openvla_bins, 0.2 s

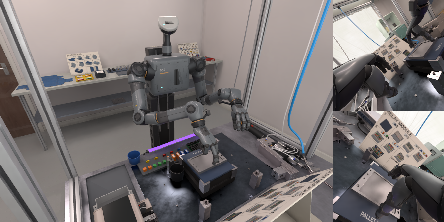R 192 200 803, 1 89 45, 46 39 -79, 96, tips 17 -12 122, 29 104 124, 6 107 125, -13 41 62. L 392 92 933, 0 100 0, 2 0 100, 55, tips 17 -11 124, 27 -82 125, 6 -83 125, -16 -84 121. Base. Camera 692, -3 -88 -47

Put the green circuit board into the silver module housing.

128 116 149 128 128 128 255 128 128 128 128 128 128 128 128 128 128 128 129 128 128 128 128 128 128 147 128 128 128 128 128 128 128 128 128 128 128 128 128 128 128
